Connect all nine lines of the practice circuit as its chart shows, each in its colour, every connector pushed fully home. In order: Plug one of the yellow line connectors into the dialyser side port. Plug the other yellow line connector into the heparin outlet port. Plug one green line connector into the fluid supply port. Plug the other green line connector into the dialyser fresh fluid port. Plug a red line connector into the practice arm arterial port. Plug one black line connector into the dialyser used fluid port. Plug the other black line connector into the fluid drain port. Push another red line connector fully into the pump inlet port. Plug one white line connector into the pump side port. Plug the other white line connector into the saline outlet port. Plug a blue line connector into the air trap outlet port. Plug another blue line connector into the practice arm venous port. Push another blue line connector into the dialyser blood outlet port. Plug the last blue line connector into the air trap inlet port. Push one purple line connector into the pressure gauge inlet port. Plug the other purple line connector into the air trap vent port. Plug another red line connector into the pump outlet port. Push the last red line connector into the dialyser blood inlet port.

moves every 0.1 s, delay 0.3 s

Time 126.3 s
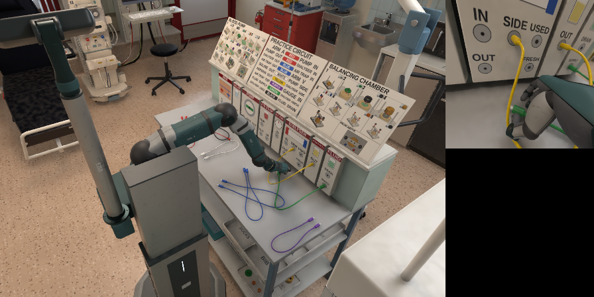C540 R575783533507587548599500486020t517523607i517571607m507544574e502664489

R500505499
R500503499t499499501
Rt498499501
Rm499500501
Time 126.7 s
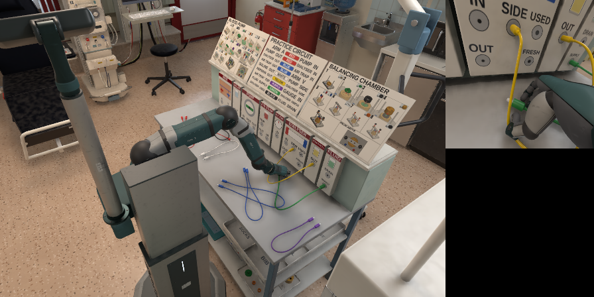C540 R575787532507587548599500486019t518523606i517571607m507544574e503666489

Rt499504500i501495500
R500502499m500500501
R500503498
Rt499502500i500495500
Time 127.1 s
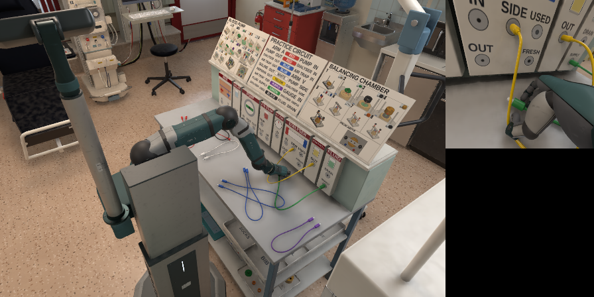C540 R575787532507587548599500486018t518524606i517570607m506544574e503666489

hold
Rt499502500i500495500
R500502500t499503501i500501500
hold
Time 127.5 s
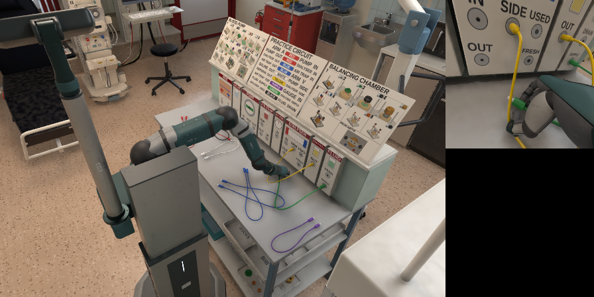C540 R575787532507588548599500486011t518528606i518564608m506544574e503667489

Rt499503501
Rt499504500
hold
Rt499503500
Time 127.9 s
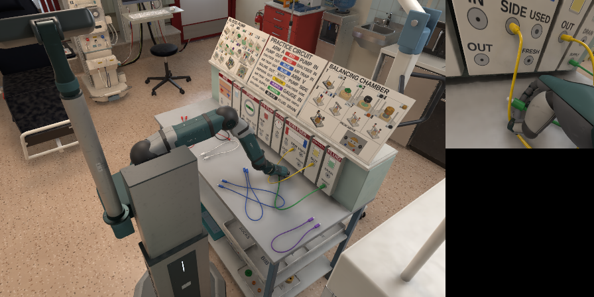C540 R575787532507588548599500486009t518531607i518565608m506544574e503667489

hold
Rt499502500
Rt500501499i501496499m500500499
Rt500507496i501490496m500500497
Rt501514492i503484492
